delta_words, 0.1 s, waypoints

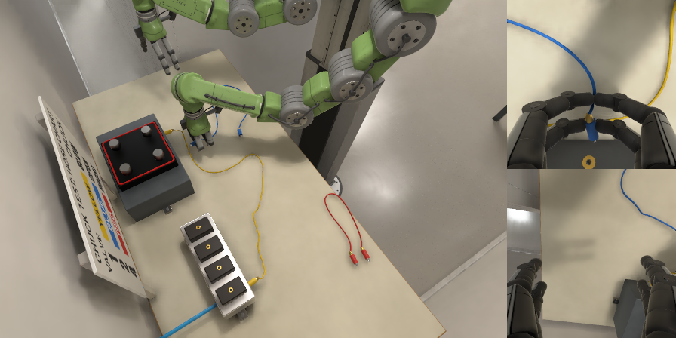R -311 709 861, 0 100 0, 65 0 -76, 126, tips 18 -74 147, 18 74 147, -18 74 147, -18 -74 147. L -167 853 608, 1 100 0, 49 0 -87, 0, tips 18 9 131, 18 -5 131, -18 -13 130, -18 12 129. Base. Camera 895, 1 86 51, 100 -1 0

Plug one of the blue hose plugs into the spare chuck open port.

R right 0 L left 26 down 6 near 12 cw 6t500493495i500510493m500509495r500491496 B500500500
